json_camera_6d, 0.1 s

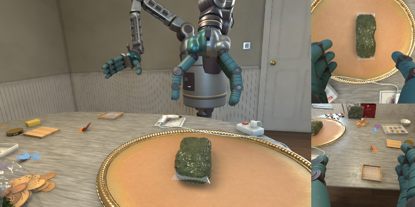R -222 -213 1260, -24 63 -74, -96 -6 26, 202, tips 0 -119 232, 37 116 235, 0 116 235, -37 116 235. L 169 -30 661, -11 99 -11, -96 -8 27, 169, tips 0 100 232, 37 -98 235, 0 -98 235, -37 -97 235. Camera 376, -6 -97 -24
{"right": {"position": [-0.222, -0.213, 1.260], "rotation": [-0.117, -0.777, -0.619, -0.965, -0.059, 0.257], "gripper": 0.202, "thumb": [0.000, -0.119, 0.232], "index": [0.037, 0.116, 0.235], "middle": [0.000, 0.116, 0.235], "ring": [-0.037, 0.116, 0.235]}, "left": {"position": [0.169, -0.030, 0.661], "rotation": [-0.262, -0.137, -0.955, -0.959, -0.077, 0.274], "gripper": 0.169, "thumb": [0.000, 0.100, 0.232], "index": [0.037, -0.098, 0.235], "middle": [0.000, -0.098, 0.235], "ring": [-0.037, -0.097, 0.235]}}

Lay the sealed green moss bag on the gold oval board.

{"done": true}
